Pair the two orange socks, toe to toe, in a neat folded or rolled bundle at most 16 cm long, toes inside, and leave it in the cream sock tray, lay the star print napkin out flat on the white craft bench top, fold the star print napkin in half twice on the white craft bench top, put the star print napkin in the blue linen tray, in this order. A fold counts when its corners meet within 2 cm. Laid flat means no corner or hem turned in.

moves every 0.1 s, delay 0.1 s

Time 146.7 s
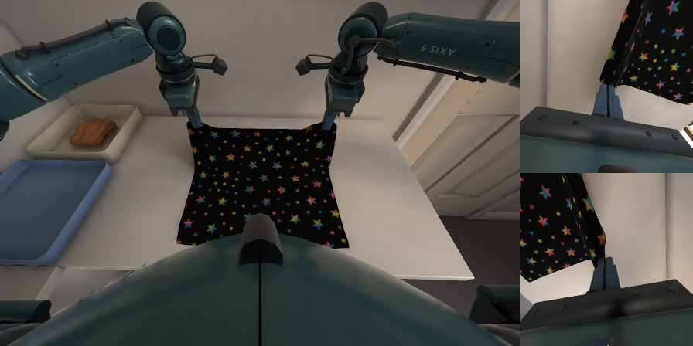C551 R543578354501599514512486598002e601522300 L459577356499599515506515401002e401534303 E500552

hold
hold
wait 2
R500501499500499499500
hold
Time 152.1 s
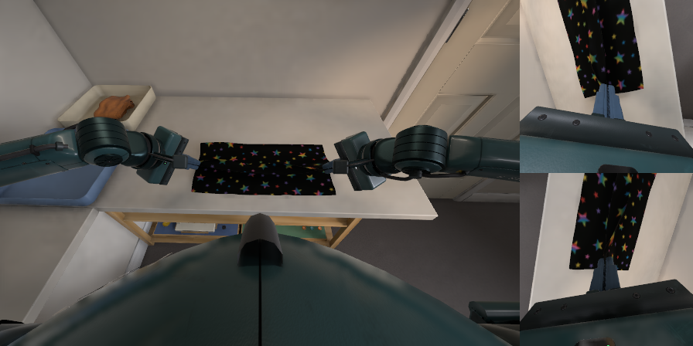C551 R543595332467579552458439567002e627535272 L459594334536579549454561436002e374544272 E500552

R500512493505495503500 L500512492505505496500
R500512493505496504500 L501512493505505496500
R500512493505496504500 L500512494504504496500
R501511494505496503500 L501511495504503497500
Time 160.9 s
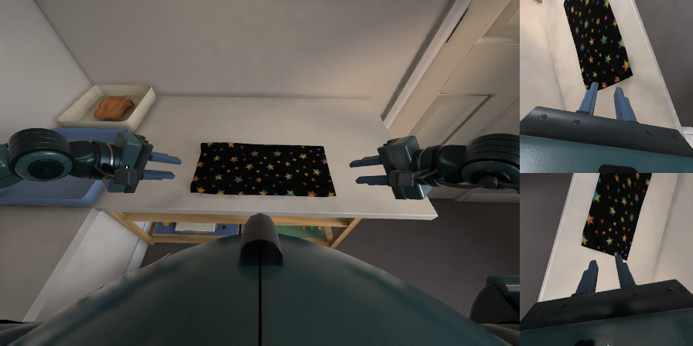C551 R557588324455573551457432560032e635533247 L449588327552571548452571448030e367537252 E500552

R502496505491511493500e495492526 L509496502493491507500
R503496505491510493500 L510497502493491507500
R503499503490510493500 L510498501492491507500
R502497504490511493500 L510496501492491507500e513496533
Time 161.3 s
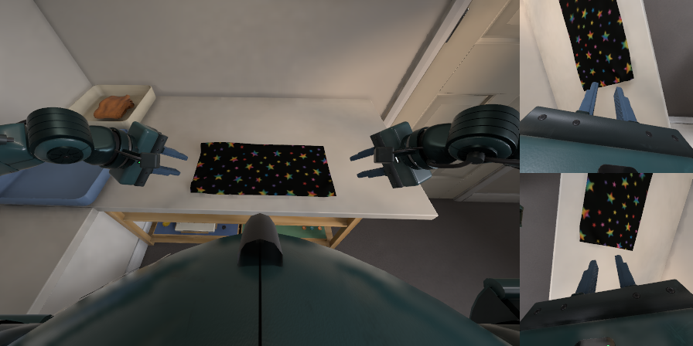C551 R558586327473585545463447576032e632529257 L453586328537581546454558434030e370538263 E500552

R502500503490512494500 L511498501493491506500
R502500503492512496500 L512499501493490506500
R502500503494514499500 L513500499493490505500
R501500503495515501500 L515500498493489503500
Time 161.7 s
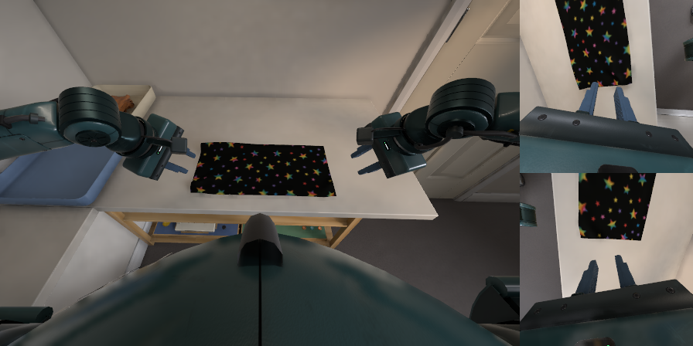C551 R559586328486592537471460587032e628524268 L457585329525588541458548423030e376537277 E500552

R500501503496516502500 L517501498494488501500
R500501502496516502500 L519501497495487499500
R499501502496516502500 L520500495495487499500
R499500502496516502500 L520500494495487499500
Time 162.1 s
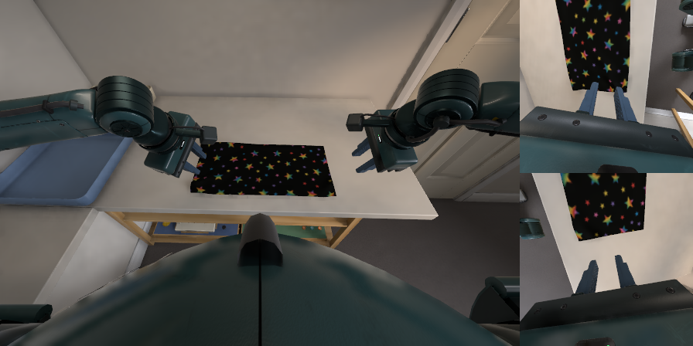C551 R559586329493594533492467594032e626523273 L464585328515592536470539413030e385537289 E500552

R498501502496516502500 L522500492495487499500
R498501502496516502500 L524500491495487499500
R498501502496516502500 L526500490495487500500
R498501502496516502500 L528501488494487500500e531498522
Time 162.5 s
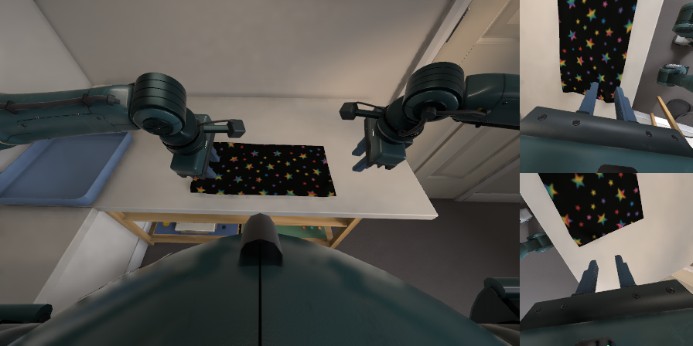C551 R559586330498596528519473594032e623522277 L474585325509595531491531405030e395537298 E500552

R497500501496516502500 L529501487494487499500
R497500501496515501500 L529501486495487499500
R497502501496515501500 L528502485495488499500
R496501500496515502500 L529501483495488499500
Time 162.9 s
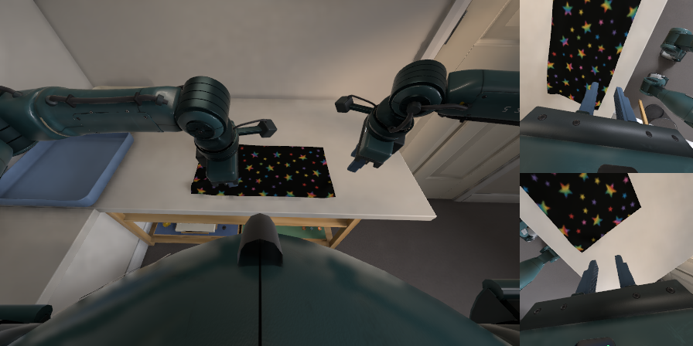C551 R558587331502598522541480589032e620522281 L486587319504597524510524403030e409538307 E500552

R496501500496515502500 L530501482495488499500
R496501500496515502500 L532501481495488499500
R497502501496515502500 L533501481495488499500
R496502500496515502500 L533501481495488500500e540501507
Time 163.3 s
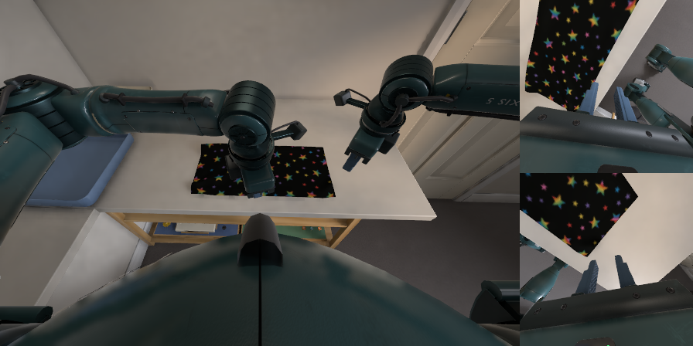C551 R556588331503599515561486578032e618522285 L499587312502598517528516405030e424540312 E500552

R496502499497515502500 L534502481496488499500
R496502499497514502500e494497505 L534502481496488499500
R496502500496514502500 L535501479495489499500
R495502500496514501500 L536502478495489499500
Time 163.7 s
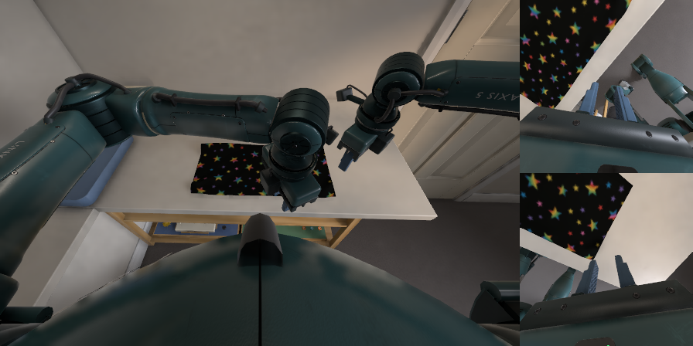C551 R554588331503600509577492563032e616521287 L514587304500599511544510411030e441541315 E500552

R494503499497513501500 L536503478496489499500
R494503499497513502500 L535504479496489499500
R494503499497513502500 L535503480496489499500
R495502499497512502500 L533502482496490499500
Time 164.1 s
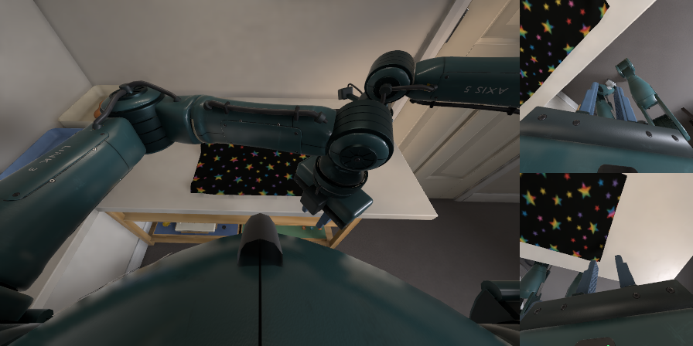C551 R552589331502600504588497547032e614521289 L529588294499600504559504419030e458543313 E500552

R498501500498508501500 L520501488
R499501500 L507501495499498499500
hold
L500500501
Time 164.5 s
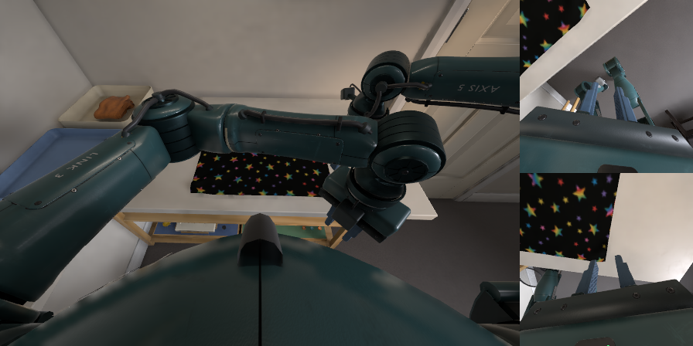C551 R550590331500600500593500536032e613521291 L538588289499600500566501425030e467544310 E500552

B501499501
B505496506
B513489515
B522481525
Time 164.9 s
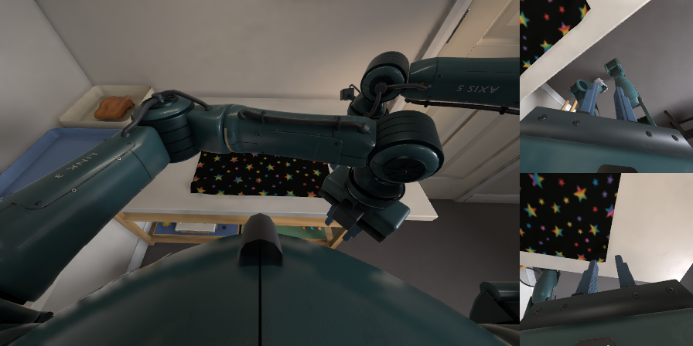C551 R550590331500600501593499536032e613522291 L538588289500600500566500425030e467544311 E500552

B530474534
B534471539
B536470541
B535471540
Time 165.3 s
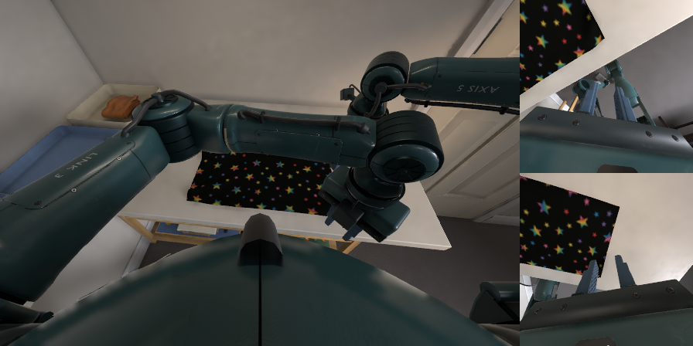C551 R550590331500600500593499536032e613521291 L538588289500600500566500425030e467544310 E500552

B530474535
B523480527
B514488517
hold
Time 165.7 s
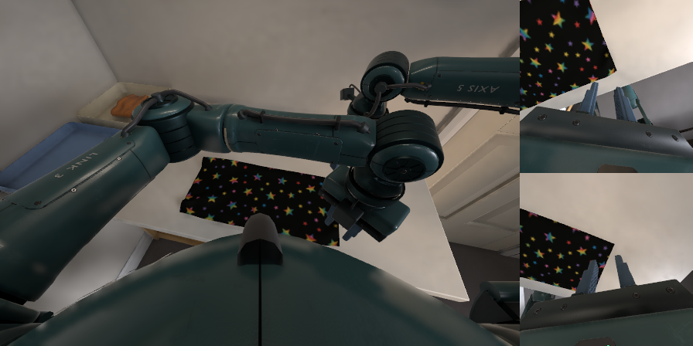C552 R550590331500600500593500536032e613521292 L538589289500600500566500425030e467544311 E500552

hold
hold
hold
hold
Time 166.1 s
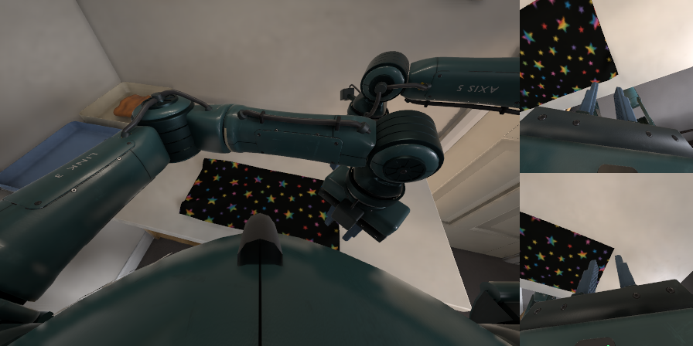C551 R550590331500600500593499536032e613521291 L538588289500600500566500425030e467544311 E500552

hold
R500501500500500500504 L501501499500500500504
R502506500 L504506498
R504512500499500501500 L508511496501500501500
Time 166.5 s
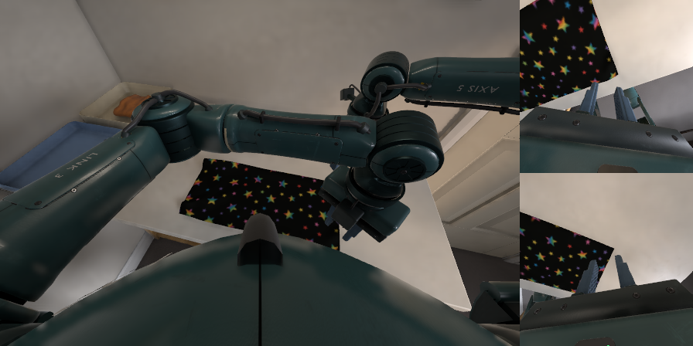C551 R550590331500600500593499536035e613522291 L538589289500600500566500425031e467544310 E500552

R504516500499500502497 L509514496
R503517500 L509516497501500501500
R502516500500500501500 L506517498502500501500
R502516500500500501500 L504517499
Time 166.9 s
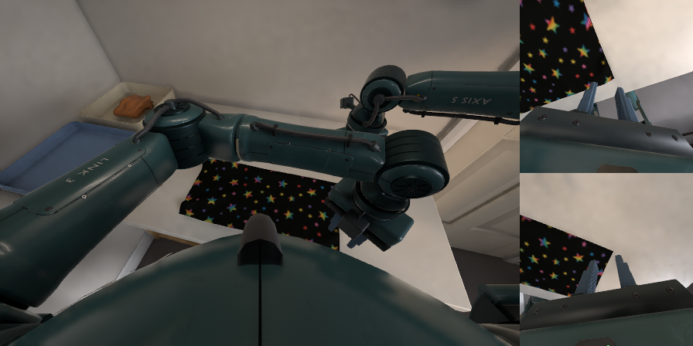C551 R552596331499600499593501536033e614525290 L542594288498600501566502425034e471546309 E500552

R501516500500500501500 L501517500
R500516500 L500517500
R499515501 L499517500
R499514500 L500515500
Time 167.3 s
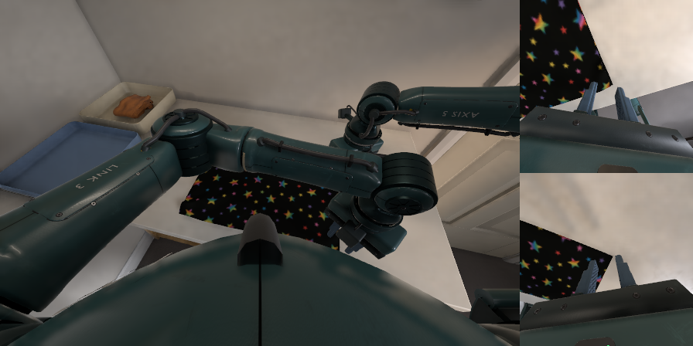C551 R552603331497600499593503536033e614528290 L543602287498600503566503425034e472550308 E500552

R500509500 L500510500
hold
hold
hold
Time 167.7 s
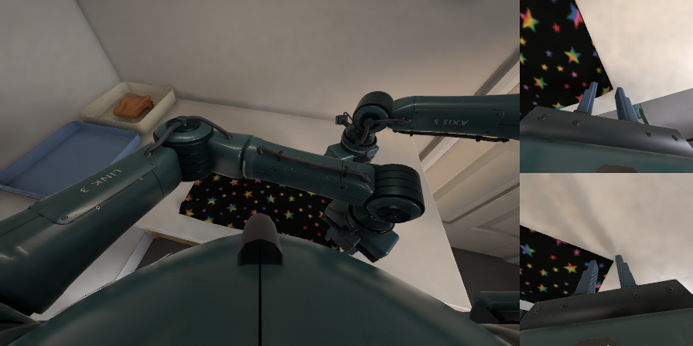C551 R552607331498600499593503536033e613530291 L543606287498600503566503425034e472552307 E500552

hold
hold
R500499499 L500500499
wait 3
R500502500 L500502500
R500504500 L500504500
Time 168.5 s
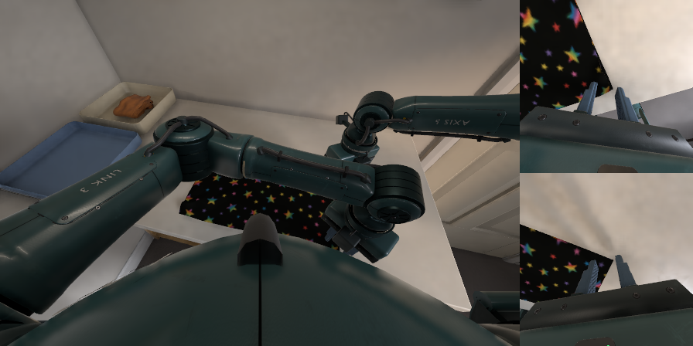C551 R552606331498600499593503536033e613529291 L543606287498600503566503425034e472552307 E500552

R500506500 L500505500
R500506500 L500505500
R500505500 L499505500
R500504500 L499504500
